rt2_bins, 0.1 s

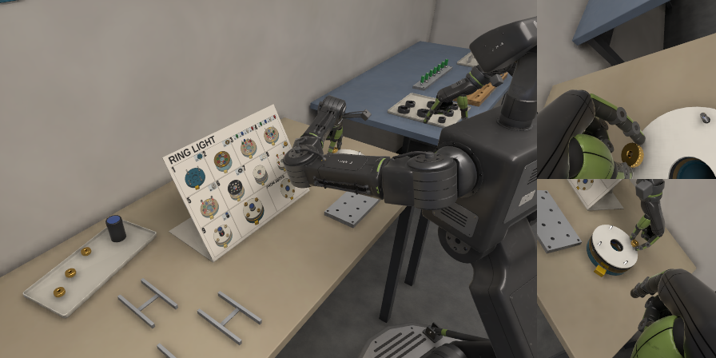R 328 -231 1040, 0 2 -100, 71 71 1, 72, tips 15 -12 123, 15 105 124, 7 44 75, -10 40 67, -21 39 59. L 573 1 908, 0 0 -100, -75 66 0, 3, tips 1 -33 125, 30 -58 126, 7 -45 72, -10 -41 65, -21 -40 58. Base. Camera -369 855 1614, 71 -44 -55, -54 -84 -2

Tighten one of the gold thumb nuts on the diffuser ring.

0 128 128 128 128 128 128 65 128 128 128 128 128 128 128 128 128 128 128 128 128 128 128 128 128 128 128 128 128 227 131 130 128 125 126 128 128 128 128 128 128 128 128 128 128 128 128 128
